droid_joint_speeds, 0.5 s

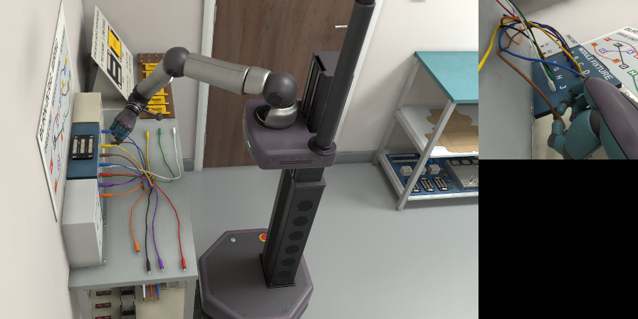R joints 29 91 -24 55 -86 -98 2, 589 -179 57, 59 42 -69, -3 86 51, 1, tips 17 35 106, 19 57 108, 7 45 63, -10 43 57, -22 42 51. Torso joints 858. Base. Camera 494 1208 1295, -20 -70 -68, -98 17 11

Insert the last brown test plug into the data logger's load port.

[0.00, 0.04, 0.01, -0.11, 0.01, 0.02, 0.07, 1.00, 0.000, 0.000, 0.000, 0.000, 0.000, 0.000, 0.000, 0.000, 0.000, 0.000, 0.000, 0.000, 0.000, 0.000, 0.000, 0.000, 0.000, 0.000, 0.000]
